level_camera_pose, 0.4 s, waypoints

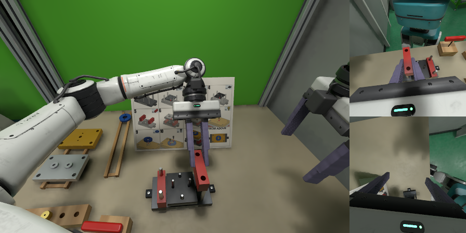R 304 290 213, 0 100 0, -22 0 -98, 128. L 67 347 221, 5 70 -72, -100 -1 -8, 26. Base. Camera 511, 0 64 77, 100 0 0
R576573303500600500478500402128 L517587305505570428400499492026 B500500500

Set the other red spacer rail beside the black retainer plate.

L520590306506570428400500492016
